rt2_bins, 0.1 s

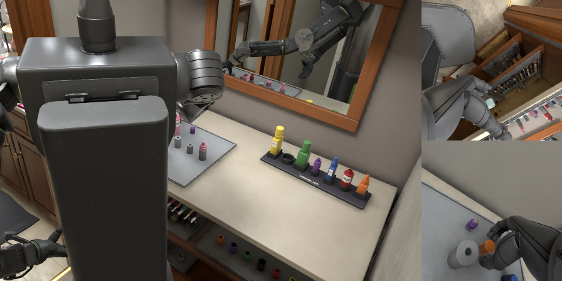R 667 -161 851, 0 0 -100, 93 36 0, 38, tips 13 14 104, 20 64 105, 6 65 105, -8 34 55, -18 33 50. L 147 115 815, 64 -73 22, -5 25 97, 81, tips 13 10 103, 18 -89 104, 3 -90 105, -11 -90 102, -24 -88 86. Base. Camera -620 -2 1621, 78 -28 -56, -28 -96 8

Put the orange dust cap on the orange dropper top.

0 128 128 128 128 128 128 158 128 132 128 128 125 128 128 125 128 128 128 128 128 128 128 128 128 128 128 128 128 0 128 128 128 128 128 128 128 128 128 128 128 128 128 128 128 128 128 128
